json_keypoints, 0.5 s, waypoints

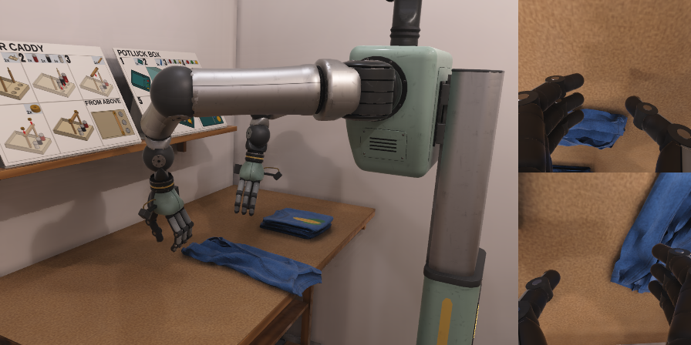R 525 -135 916, 3 20 -98, -38 91 17, 101, tips 0 -60 145, 23 58 147, 0 59 147, -23 58 147. L 567 205 906, 1 -19 -98, 100 0 1, 45, tips 0 32 145, 23 -31 147, 0 -31 147, -23 -31 146. Base. Camera -178 1139 1363, 45 -86 -22, -88 -47 4
{"right": {"points": [521.1, -158.3, 1033.1, 547.8, -189.8, 905.1, 502.2, -79.4, 925.9], "thumb": [0.0, -60.0, 145.1], "index": [23.0, 58.3, 146.7], "middle": [0.0, 59.0, 146.8], "ring": [-23.0, 58.3, 146.6]}, "left": {"points": [565.4, 227.2, 1024.1, 599.6, 204.9, 906.7, 534.3, 204.9, 905.8], "thumb": [0.0, 32.2, 144.6], "index": [23.0, -30.8, 146.6], "middle": [0.0, -30.8, 146.8], "ring": [-23.0, -30.8, 146.5]}, "base": [0.0, 0.0, 0.000]}

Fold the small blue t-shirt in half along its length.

{"right": {"points": [540.8, -138.4, 1029.0, 578.1, -157.2, 904.6, 509.1, -77.2, 917.3], "thumb": [0.0, -52.3, 145.1], "index": [23.0, 49.3, 146.6], "middle": [0.0, 50.5, 146.7], "ring": [-23.0, 49.3, 146.6]}, "left": {"points": [574.6, 192.3, 1022.2, 610.4, 172.5, 904.5, 543.3, 172.5, 903.2], "thumb": [0.0, 32.3, 144.5], "index": [23.0, -31.3, 146.8], "middle": [0.0, -31.8, 146.8], "ring": [-23.0, -31.3, 146.8]}}
